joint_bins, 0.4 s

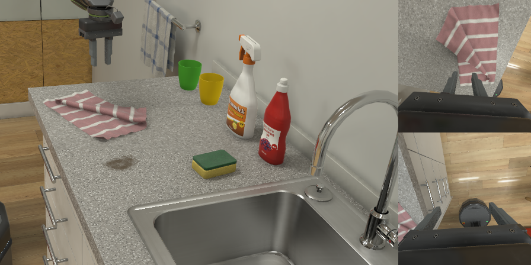R joints 69 -22 34 0 -99 34, 612 114 1051, 0 0 -100, 0 -100 0, 110. L joints 18 55 97 56 -108 20, 474 490 1052, 5 1 -100, 17 -99 0, 31. Torso joints 855. Camera 1968 67 1643, -79 40 -46, 41 91 9

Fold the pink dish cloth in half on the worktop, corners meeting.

128 128 128 128 128 128 255 125 124 133 124 128 133 73 128
